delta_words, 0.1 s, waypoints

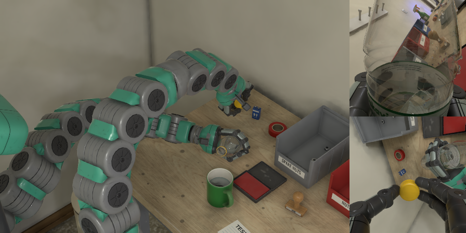R 171 1086 1313, 32 81 48, -72 54 -43, 22, tips 0 -19 144, 12 19 146, -12 21 146. L 196 1254 1294, 92 0 -40, -21 86 -47, 0, tips 0 9 142, 12 -4 141, -12 -4 141. Camera 1362, -1 65 76, 100 2 0

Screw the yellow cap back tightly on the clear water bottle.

R left 1 tipaway 0 close 16t500514495i500489496m500485495 L left 33 up 19 away 17 tipnear 23 tipleft 10t500481490i500509496m500509496
